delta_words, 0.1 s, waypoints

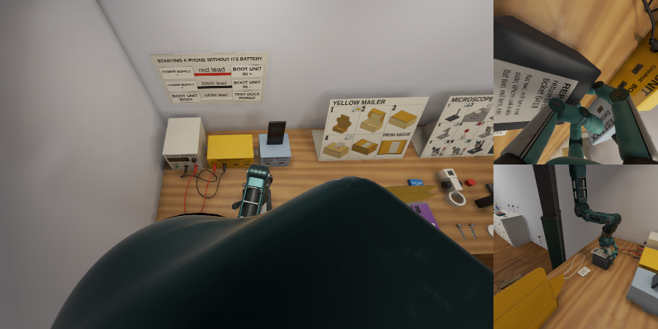R 38 835 313, 1 90 43, 1 -43 90, 34, tips 0 30 106, 19 11 152, -20 12 153. Base. Head -42 62. Camera 900, 0 88 47, 100 0 0

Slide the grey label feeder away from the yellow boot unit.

R up 8 tipaway 0 close 9t500499499i494496497m504497498 B500500500 E501500
